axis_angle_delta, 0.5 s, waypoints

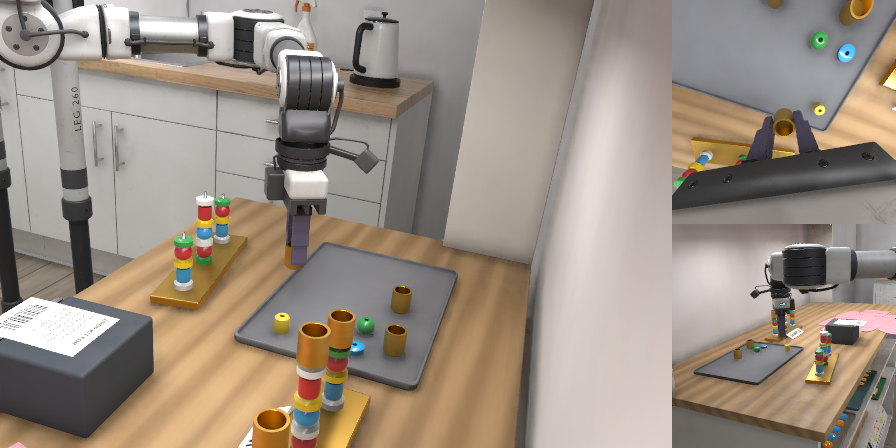R 735 42 93, 1 1 -100, 71 -71 0, 27. Base. Camera 1141 -587 436, -45 81 -37, 85 52 9

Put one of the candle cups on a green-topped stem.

position: -7.5 3.2 2.9; rotation: 0.00 0.00 1.00 44.8; gripper: 1.8
base: 0.0 0.0 0.0
